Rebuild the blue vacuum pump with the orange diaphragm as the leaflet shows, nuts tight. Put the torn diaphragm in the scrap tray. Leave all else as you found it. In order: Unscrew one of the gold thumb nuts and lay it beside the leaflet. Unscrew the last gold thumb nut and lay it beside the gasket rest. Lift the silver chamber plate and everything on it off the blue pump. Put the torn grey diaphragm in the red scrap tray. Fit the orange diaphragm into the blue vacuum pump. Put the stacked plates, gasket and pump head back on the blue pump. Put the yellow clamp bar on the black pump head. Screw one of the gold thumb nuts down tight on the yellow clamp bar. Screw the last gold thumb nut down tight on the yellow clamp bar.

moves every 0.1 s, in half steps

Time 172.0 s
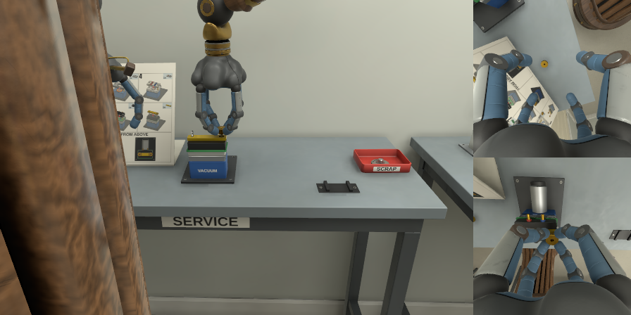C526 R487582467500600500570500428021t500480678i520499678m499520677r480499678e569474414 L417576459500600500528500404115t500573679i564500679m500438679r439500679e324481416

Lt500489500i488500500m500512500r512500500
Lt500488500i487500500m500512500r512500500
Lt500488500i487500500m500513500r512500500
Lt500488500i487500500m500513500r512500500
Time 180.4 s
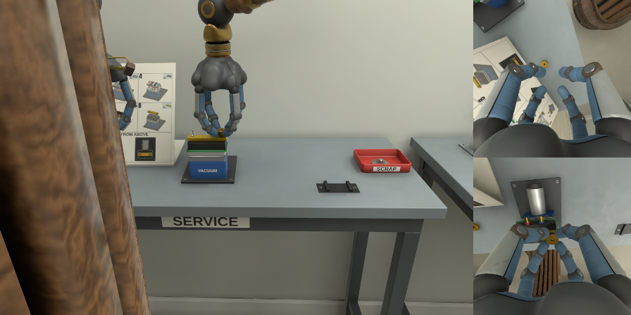C526 R487583467500600500562500421023t500479678i521500678m499522678r478499679e570475414 L417576459500600500528500404044t500532679i531500679m500468679r468500679e324481416

Rt500519489i473500484m501474484r527501483
R499496496502522499500i474500484r527501483 L497498497500484500500
R499496496502560499500e494500505 L497498497500454500500
R497496497500586500500e494500505 L499502498500444500500
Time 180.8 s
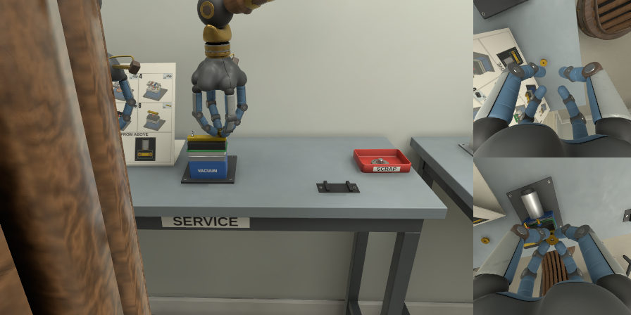C526 R487583467500600501544500410021t500480678i520500678m500521677r479500678e569475414 L417576459500600500543500410044t500532679i531500679m500468679r468500679e324481416

R497496497500594500500m500475485 L498512501500464500500
R499496496500596500500e495504504 L494526505500484500500
R497496497500596500500 L492548512500486500500
R497496497500596500500e494502505 L490566519502480499500e514542507
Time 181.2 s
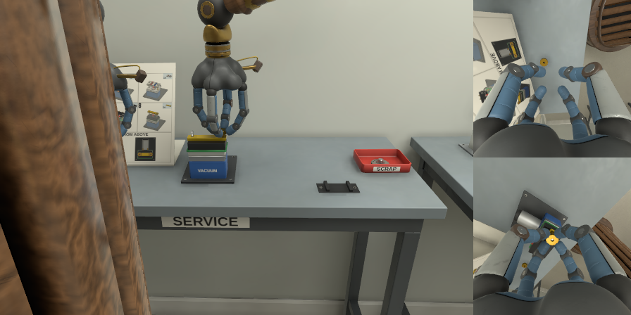C526 R487583467500600500464500407021t500480678i520499678m500521677r480500678e569476414 L416585462500600499562500422044t500532679i531500679m500468679r468500679e325486416

R497496497500594500500 L490572522502478499500
R497496497500594500500e494502505 L489572520502478499500
R497496497500596500500 L490558516503482500500
R497496497500596500500e494504505 L494536511501488502500
